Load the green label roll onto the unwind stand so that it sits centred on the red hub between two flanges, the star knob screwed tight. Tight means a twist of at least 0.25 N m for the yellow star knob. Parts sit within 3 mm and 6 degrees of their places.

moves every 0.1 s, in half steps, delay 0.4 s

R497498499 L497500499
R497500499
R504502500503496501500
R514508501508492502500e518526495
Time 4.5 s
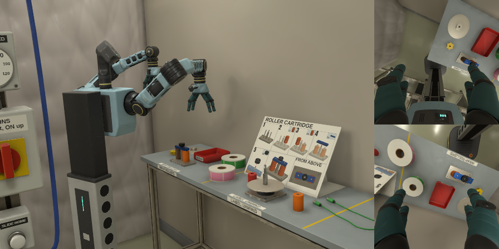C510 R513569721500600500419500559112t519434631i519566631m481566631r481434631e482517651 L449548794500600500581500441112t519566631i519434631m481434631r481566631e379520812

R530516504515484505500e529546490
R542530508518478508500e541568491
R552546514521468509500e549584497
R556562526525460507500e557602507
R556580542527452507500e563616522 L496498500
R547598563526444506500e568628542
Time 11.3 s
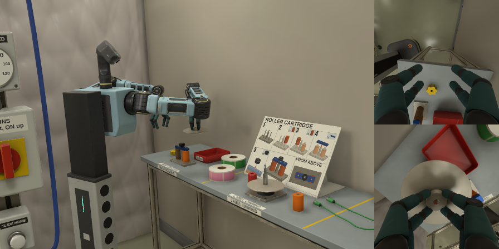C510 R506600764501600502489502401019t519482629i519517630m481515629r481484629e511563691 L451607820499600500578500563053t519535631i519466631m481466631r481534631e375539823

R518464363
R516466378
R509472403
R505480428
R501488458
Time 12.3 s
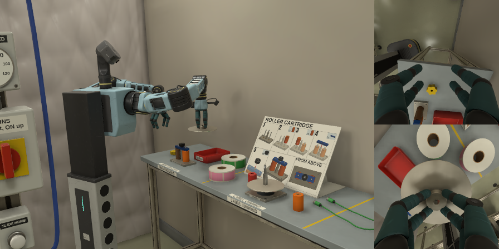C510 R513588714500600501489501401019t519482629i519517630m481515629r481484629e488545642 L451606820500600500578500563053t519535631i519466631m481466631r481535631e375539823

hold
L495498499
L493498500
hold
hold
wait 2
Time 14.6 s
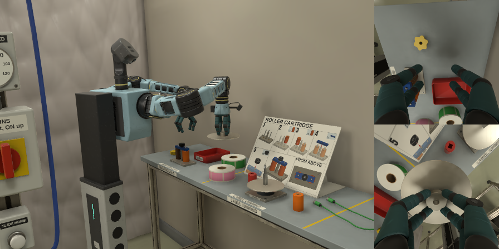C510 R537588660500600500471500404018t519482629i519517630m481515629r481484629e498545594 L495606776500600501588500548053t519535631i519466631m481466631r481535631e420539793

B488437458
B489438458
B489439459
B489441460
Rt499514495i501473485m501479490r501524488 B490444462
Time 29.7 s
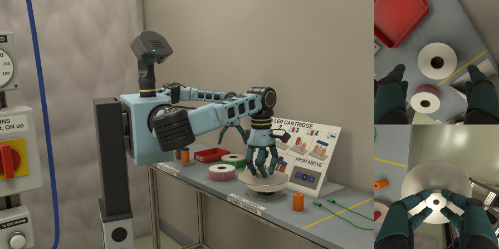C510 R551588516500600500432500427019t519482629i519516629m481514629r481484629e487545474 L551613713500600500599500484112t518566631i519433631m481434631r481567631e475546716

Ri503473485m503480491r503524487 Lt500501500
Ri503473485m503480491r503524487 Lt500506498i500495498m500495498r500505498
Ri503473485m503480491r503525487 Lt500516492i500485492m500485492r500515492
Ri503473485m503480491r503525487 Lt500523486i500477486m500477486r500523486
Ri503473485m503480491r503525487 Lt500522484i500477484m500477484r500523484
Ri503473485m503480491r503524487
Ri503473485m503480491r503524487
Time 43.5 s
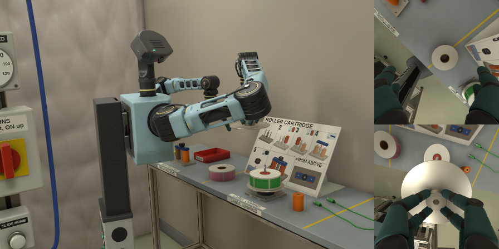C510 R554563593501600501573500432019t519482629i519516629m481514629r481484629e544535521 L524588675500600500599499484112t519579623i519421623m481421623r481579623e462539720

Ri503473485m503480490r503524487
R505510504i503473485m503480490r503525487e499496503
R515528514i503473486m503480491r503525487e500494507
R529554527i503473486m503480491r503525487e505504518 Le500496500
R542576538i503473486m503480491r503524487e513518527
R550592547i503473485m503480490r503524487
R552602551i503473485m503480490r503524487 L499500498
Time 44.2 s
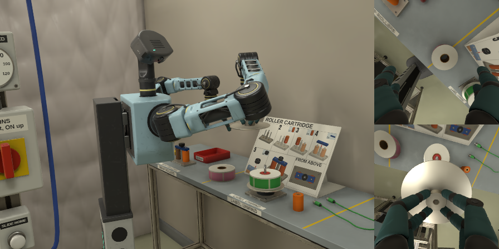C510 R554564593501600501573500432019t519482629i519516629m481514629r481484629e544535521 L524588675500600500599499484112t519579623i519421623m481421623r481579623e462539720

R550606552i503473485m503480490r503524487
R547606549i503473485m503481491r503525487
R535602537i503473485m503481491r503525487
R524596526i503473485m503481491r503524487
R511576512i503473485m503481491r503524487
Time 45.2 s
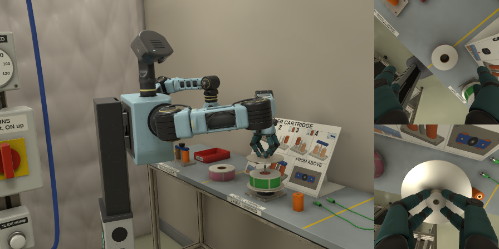C510 R571602609500600500573500432019t519482630i519516629m481514629r481484629e550548535 L524588675500600500599499484112t519579623i519421623m481421623r481579623e462538720

Ri503473485m503481491r503524487
R497498499i503473485m503481491r503524487
R497498502502500499500i503473485m503481491r503524487
R497500506i503473485m503481491r503524487
R497500506i503473485m503481491r503524487
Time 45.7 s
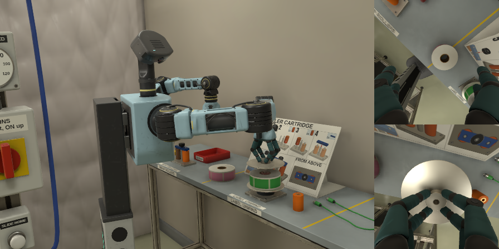C510 R571606609500600500573500432019t519482629i519516629m481514629r481484629e550550535 L524588675500600500599499484112t519579623i519421623m481421623r481579623e462538720

R498500504i503473485m503481491r503524487
Ri503473485m503481491r503524487
Ri503473485m503481491r503524487
Ri503473485m503481491r503524487
Ri503473485m503481491r503524487
Ri503473485m503481491r503524487
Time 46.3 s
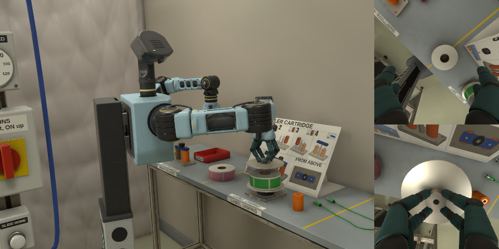C510 R571606610500600501573500432019t519482629i519516629m481514629r481484629e550550536 L524588675500600500599499484112t519579623i519421623m481421623r481579623e462538720

Ri503473485m503481491r503524487
Ri503473485m503481491r503524487
R499498498i503473485m503481491r503524487
R499500498i503473485m503481491r503524487
R499506498i503473485m503481491r503524487
R499510498i503473485m503481491r503524487
R499512498i503473485m503481491r503524487
R497512499i503473485m503481491r503524487
R499514498i503473485m503481490r503524487
R500514500i503473485m503480490r503524487
R498512501i503473485m503480490r503524487
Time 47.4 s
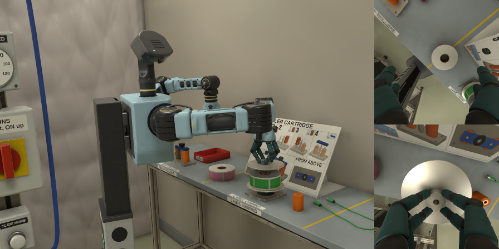C510 R571608610500600501573500432019t519482629i519516629m481514629r481485629e550551536 L524588675500600500599499484112t519579623i519421623m481421623r481579623e462538720

R498512501i503473485m503481491r503524487
R498512501i503473485m503481491r503524487
R498512501i503473485m503481491r503524487
R498512501i503473485m503481491r503524487
R498512501i503473485m503481491r503524487
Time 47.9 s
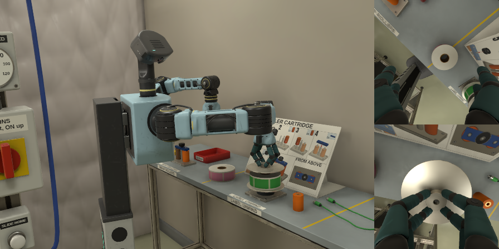C510 R571611610500600500573500432019t519482629i519516629m481514629r481485629e550552536 L524588674500600500599499484112t519579623i519421623m481421623r481579623e462538720

R500512500i503473485m503481491r503524487
R500512500i503473485m503481491r503524487
R498512501i503473485m503481491r503524487
R498512501i503473485m503481491r503524487
R500512500i503473485m503481491r503524487
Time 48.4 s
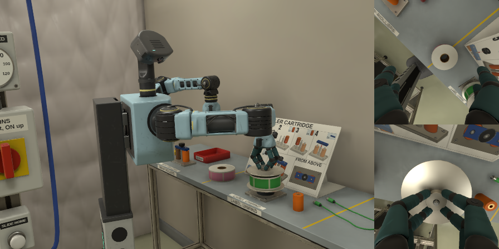C510 R571614610500600501573500432019t519482629i519516629m481514629r481485629e550554536 L524588674500600500599499484112t519579623i519421623m481421623r481579623e462538720

R499498498i503473485m503480490r503524487
Ri503473485m503480491r503524488
R500498500t499514495i503473485m503481491r503524488
Ri503473485m503481491r503524488
Ri503473485m503480490r503524487
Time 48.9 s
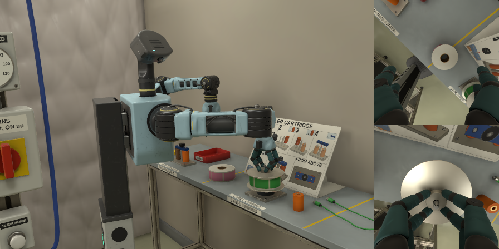C510 R571616610500600501573500432019t519482629i519517629m481514629r481485629e550555536 L524588674501600500599499484112t519579623i519421623m481421623r481579623e462538720

Ri503473485m503481491r503524487
R498500501t499512496i502477488m503483493r503521490 L498500501t500494504i500504503m500503503r500497502
R498498501t500505498i501490496m501493497r501509496 L490502519500496500500t500485508i500512508m500512508r500489508
Rt500499500i500501500m500501500r500499500 L477508545500490500500t500485507i500512508m500513508r500489507
R498494501t500497500i500502500m500503500r500497500 L462514582500482500500t500487504i500513506m500514506r500488506
R498490501t500496500i500504500m500504500r500496500 L447518613500474500500t500489501i500514502m500514502r500487503
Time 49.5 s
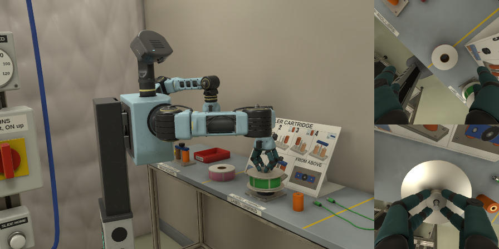C510 R571616610500600501573500432019t519482629i519517629m481514629r481485629e550555536 L524588674501600500599499484112t519579623i519421623m481421623r481579623e462538720

R498478501t500488501i500512501m500514501r500487501 L437520635500470500500t500488500i500513501m500512501r500489502
R497464499t500488501i500514501m500517501r500485501 L429518646503468501500t500488500i500512500m500512500r500486501
R498430497t500493501i500510501r500488501 L427514646503468501500t500489500i500512500m500512500r500488500
R502394492m500506501r500495501 L427510643503468501500t500488500i500511500m500511500r500489500
R512374472m500501500 L428506640503468501500t500489500i500511500m500512500r500489500
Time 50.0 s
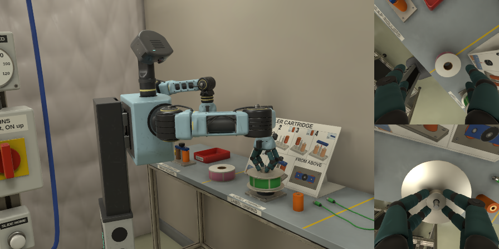C510 R571615610500600501573500432025t519479630i519520630m481518630r481481630e550554536 L519590686501600499600499493108t519560631i519436631m481437631r481565630e451544722

R522374446m500499500 L427500643503468501500t500495500i500511500m500511500r500488500
R536396415t500499500 L428500645504468502500t500497500i500504500m500504500r500490500e459526484
R549422392 L427502646504468502500i500504500m500505500r500496500e470524487
R559448377 L427510643504468502500t500498500m500502500r500499500
R563466369 L428516640503468501500t500493499i500511499m500511499r500492499
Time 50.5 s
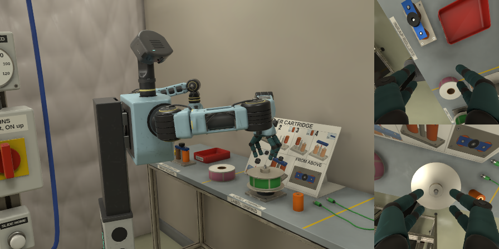C510 R572599609501600501573500432047t519468631i519532631m481533631r481467631e550548535 L504593718501600499599499517071t519542631i519454631m481454631r481548631e428554721

R566480366 L430528639503468501500t500498500i500502500m500502500r500498500
R568490365 L431538636503468501500t500501500
R567494363 L434556634504468502500m500497500
R565498364 L442570628505470501500
R564500362 L450580609505472501500
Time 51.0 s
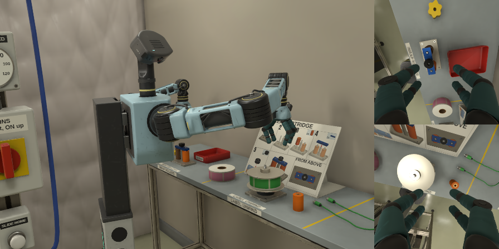C510 R583582588500600502573501432048t519468631i519532631m481533631r481468631e546543520 L489595750501600499592500540059t519537631i519462631m481462631r481539631e421559718

R564500362e483496470 L460586587505474501500m500499500
R559500369 L473578557505478501500
R554498381 L485566530506482499500
R542498404497500499500 L493542508
R531498429
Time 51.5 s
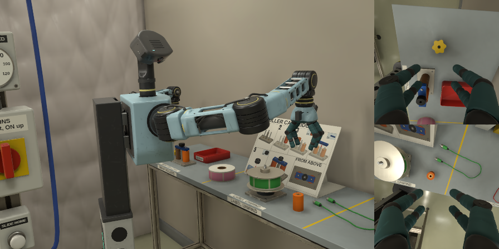C510 R597581559500600502573501432048t519468631i519532631m481533631r481468631e541544508 L476608778501600498580501560059t519538631i519462631m481463631r481538631e426556720

R517498458 L499504498503498501500
R508500477
hold
hold
hold
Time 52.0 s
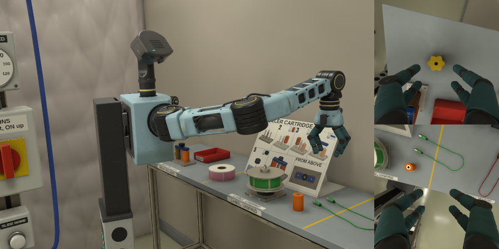C510 R608580536500600501573501432048t519468631i519532631m481533631r481468631e539544506 L472621786501600500573500569059t519538631i519462631m481462631r481538631e431556721

hold
hold
R499500498
L501498497
hold
R499500498
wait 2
L498516497
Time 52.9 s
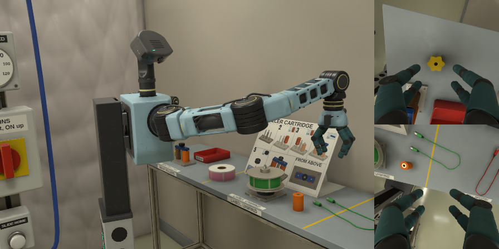C510 R609580534500600500573500432048t519468631i519532631m481533631r481468631e539543506 L472621786500600500572500569059t519538631i519462631m481462631r481538631e431555721

L495536496
L495560496
L496572498
L496572498
L498562497
L498546497
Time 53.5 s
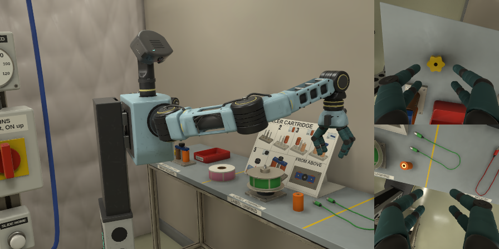C510 R609580534500600500573500432048t519468631i519532631m481533631r481468631e539543506 L472624786500600500572500569059t519538631i519462631m481462631r481538631e431556721

L498532497
hold
L499506498
hold
L499498498
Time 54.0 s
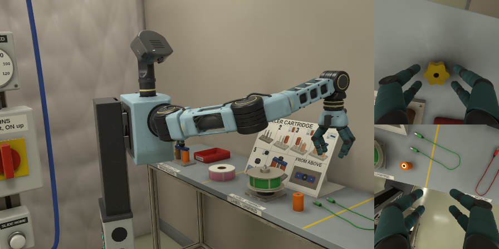C510 R609580534500600500573500432048t519468631i519532631m481533631r481468631e539543506 L472638785500600500572500569059t519538631i519462631m481462631r481538631e436557722

hold
Lt500494500i500506500m500506500r500494500
Lt500488500i500512500m500512500r500488500
L499500498t500488500i500512500m500512500r500488500
Lt500488500i500512500m500512500r500488500
Lt500495500i500506500m500506500r500495500
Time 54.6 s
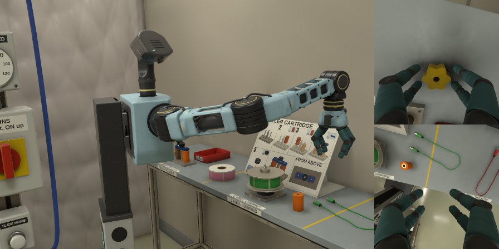C510 R609580534500600500573500432048t519468631i519532631m481533631r481468631e539543506 L472641785500600500572500569059t519538631i519462631m481462631r481538631e437557722

Lt500496499i500508498m500507498r500493498
L499494498t500492497i500515495m500514496r500487496
L499474498t500489496i500519493m500518494r500483494
L500444500500498500500i500517494
L500402500500494500500m500516495
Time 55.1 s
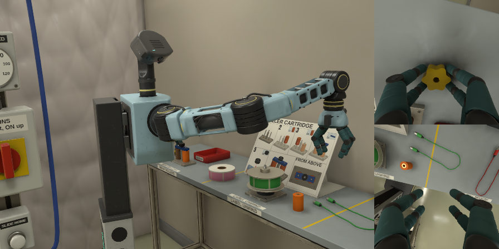C510 R609580534500600500573500432048t519468631i519532631m481533631r481468631e539543506 L472641786500600500572500569035t519525632i519474632m481474632r481525632e437557722

L501368497499490498500t499489496i500518494m500517494r500483494
L505348488500482500500t499487496i500520493m500519493r500481493
R498500497 L512344472500478500500t499486496i500523492m500522492r500478492
L527354446498474501500t500485495i500524491m500523491r500477491
L541372419498474501500
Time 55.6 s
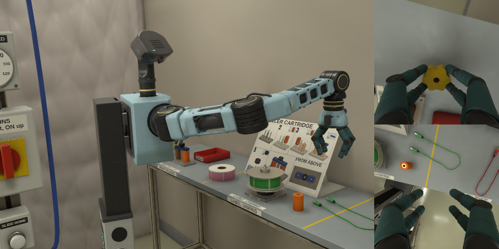C510 R609580534500600500573500432048t519468631i519532631m481533631r481468631e539543506 L473630786500600500571499570032t519523630i519476631m481476631r481523631e434556722

L555402390498474501500
L564432371498474501500e484508493
L572462360498474501500e494510494
L575482358498472501500
L579494356496474500500
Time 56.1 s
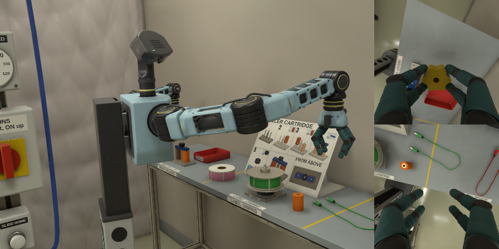C510 R609580534500600500573500432048t519468631i519532631m481533631r481468631e540543506 L478599776501600501558498582031t519523630i519476631m481477631r481523631e426555720

L579500356496474500500
L581500355496474500500
L582500357497474499500
L582500357497474499500
L579502356496474498500
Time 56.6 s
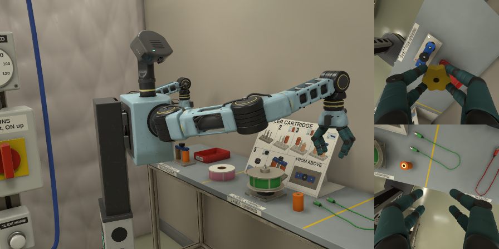C510 R609580534500600500573500432048t519468631i519532631m481533631r481468631e540544506 L494592747500600502540498591030t519523630i519476631m481477631r481523631e423556719

L579502356495474499500e587468510
L578502354495474499500e600458505
L578502354497474499500e612456498
L576500355497472499500
L578500354497472499500
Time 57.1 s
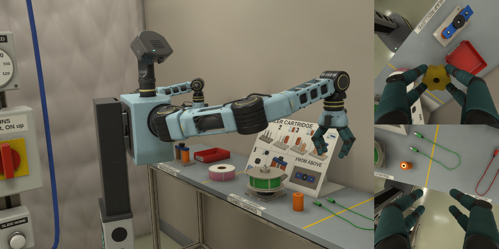C510 R610580533500600500573500432048t519468631i519532631m481533631r481468631e539544506 L511593716500600502521498598030t520523630i519476631m481477631r481523631e435552722

L579500351497474499500
L579500351497474499500
L576502351497474499500e632468436
L572502353496474498500e625472424
L573502354498474497500
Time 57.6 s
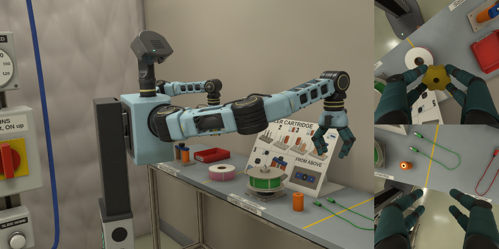C510 R610580533500600500573500432048t519468631i519532631m481533631r481468631e539544506 L529593686500600502501498600030t520523630i519476631m481477631r481523631e459543721

L574500356498474497500
L578498354498474497500
L580500353496474498500
L580502353497472499500
L578512354499472498500
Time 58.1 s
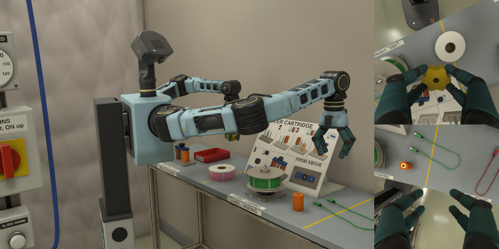C510 R610580533500600500573500432048t519468631i519532631m481533631r481468631e539544506 L546593654499600502481498598030t520522630i519476631m481477631r481523631e487536707

L575522361498474497500t499487496i501524491m501523491r501477491
L558546388498476497500
L540564422498480497500
L520564459
L509550483
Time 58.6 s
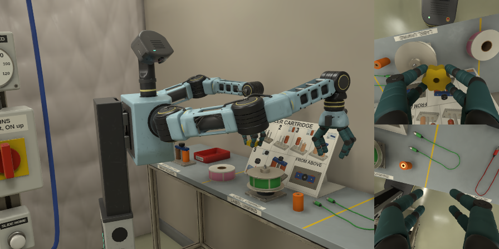C510 R610581533500600500573500432048t519468631i519532631m481533631r481468631e539544506 L564594623498600502462498592030t520522630i519476631m481476631r481523631e508536679

L501528497498498497500
L497512499i501524491m501523491r501477491
Lt499492499i501516495m501516495r501485495
Li501516495m501516495r501485495
Lt499492498i501516495m501516495r501484495
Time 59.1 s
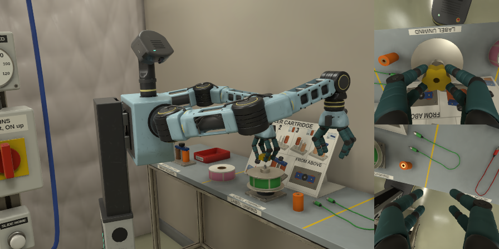C510 R610581533500600500573500432048t519468631i519532631m481533631r481468631e539544506 L571605610499600501452498588030t520522630i519476631m481477631r481523631e514543660

Li501516495m501516495r501484495
Li501516495m501516495r501484495
L496498505i501516495m501516495r501484495
L494500506i501516495m501516495r501484495
Li502516495m502516495r502484495
Li502516495m502516495r502484495
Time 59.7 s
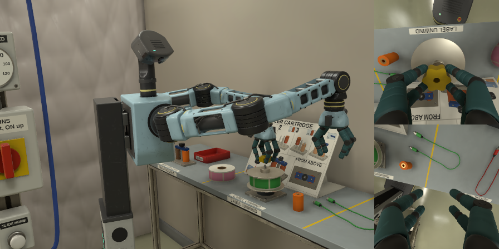C510 R610581533500600500573500432048t519468631i519532631m481533631r481468631e539544506 L571606609500600501452499588031t519523630i519476631m481476631r481524631e514544660

Li502516495m502516495r502484495
L497498502i502516495m502516495r502484495
Li502516495m502516495r502484495
Li502516495m502516495r502484495
L498502504i502516495m502516495r502484495
L499506505i502516495m502516495r502484495
L499512505i502516495m502516495r502484495
L498512504i502516495m502516495r502484495
L497514502i502516495m502516495r502484495
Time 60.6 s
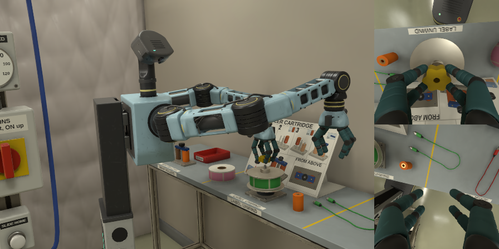C510 R610581533500600500573500432048t519468631i519532631m481533631r481468631e539544506 L571606610500600500452499588031t519523630i519476631m481476631r481524631e514544661

L495512503i502516495m502516495r502484495
L497512502i502516495m502516495r502484495
L497512502i502516495m502516495r502484495
L498512501i502516495m502516495r502484495
L499512503i502516495m502516495r502484495
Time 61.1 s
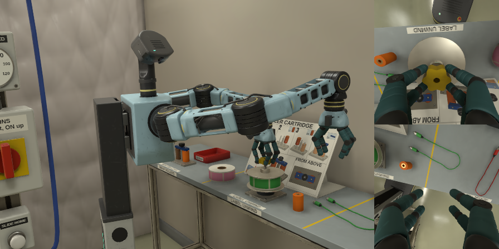C510 R610581533500600500573500432048t519468631i519532631m481533631r481468631e539544506 L571609610499600500452499588031t519523630i519476631m481476631r481524631e514545661

Lt498490497i502518494m502518494r502482494
L498498501t498488496i502521492m502521492r502479492
L499498503t499487496i502522492m502522492r502477492
Li502522492m502522491r502478491
Li502521492m502522491r502477491
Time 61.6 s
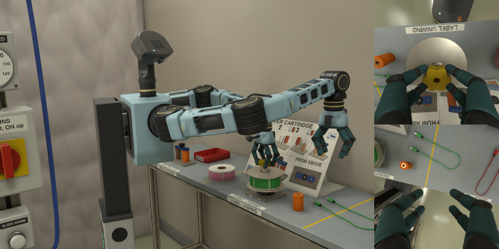C510 R609580533500600500573500432048t519468631i519532631m481533631r481468631e539543506 L571611610500600500452499588031t519523630i519476631m481477631r481524631e514546661

Li502522492m502522492r502478492
Li502522492m502521492r502478492
L498500504500502500500t499486496i502523492m502523491r502476491
L498500504500516500500i502523492m502523491r502476491
L498500504500536500500i502523492m502523491r502476491
L498500504500574500500i502523492m502523491r502476491
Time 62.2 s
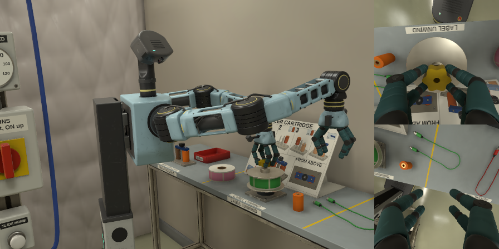C510 R610580533500600500573500432048t519468631i519532631m481533631r481468631e539544506 L571611610500600501452499588030t519523630i519477630m481477630r481523631e514546661

L498500504499608498500i502523492m502523491r502476491
L498500504499632498500i502523491m502523491r502476491
L498498504500642500500i502523491m502523491r502476491
L499500503502644499500i502523491m502523491r502476491
L499500503500644500500i502523491m502523491r502477491
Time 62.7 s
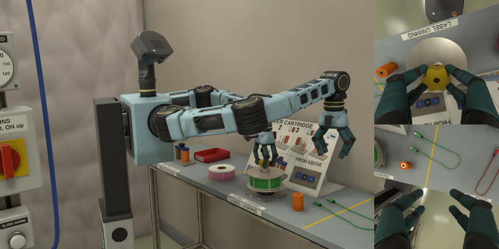C510 R610580533500600500573500432048t519468631i519532631m481533631r481468631e539544506 L571611610500600501478499598030t519523630i519477630m481477630r481523631e514547661

L499500503500644500500i502523491m502523491r502477491
L499500503500644500500i502523491m502523491r502477491
L499498503499644498500i502523491m502523491r502477491
L500498504499644498500i502523491m502523491r502477491
L500498504499644498500i502523491m502523491r502477491
